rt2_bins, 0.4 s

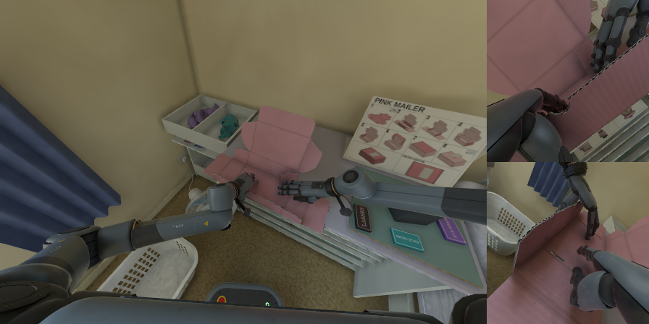R 452 -219 767, 0 0 -100, 43 90 0, 49, tips 28 82 93, 33 143 97, 6 153 101, -22 144 97. L 491 6 765, 19 -9 -98, -86 46 -21, 96, tips 17 13 121, 29 -107 123, 6 -107 125, -18 -107 121. Base. Head 3 48. Camera 124 5 1362, 67 3 -74, 5 -100 0

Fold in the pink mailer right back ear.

0 130 127 127 128 128 128 124 128 128 128 128 128 128 128 128 128 128 128 128 128 128 128 128 128 128 18 128 128 128 128 128 128 128 128 128 128 128 128 128 128 128 128 128
